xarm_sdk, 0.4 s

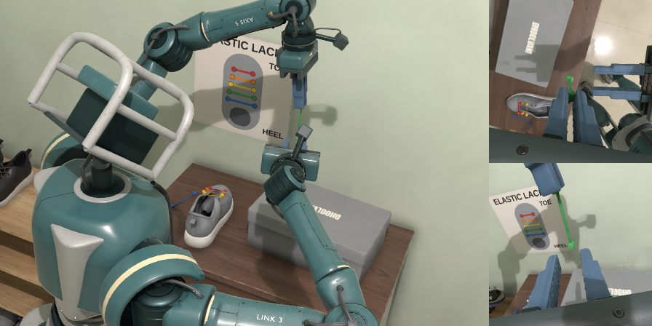R 450 21 405, 60 79 -16, 80 -61 0, 24. L 479 63 484, 9 -10 -99, -77 -64 0, 8. Base. Camera -227 -954 1113, 42 73 -54, 89 -46 7
right.set_servo_cartesian([450.2, 21.3, 405.4, -178.4, -81.1, 51.2])
right.set_gripper_position(188)
left.set_servo_cartesian([478.5, 62.5, 483.6, -179.9, -7.9, -50.1])
left.set_gripper_position(60)
base.move(0.0, 0.0, 0.0)

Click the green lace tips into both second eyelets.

right.set_servo_cartesian([456.6, 32.0, 401.8, -182.6, -80.8, 49.3])
right.set_gripper_position(153)
left.set_gripper_position(44)
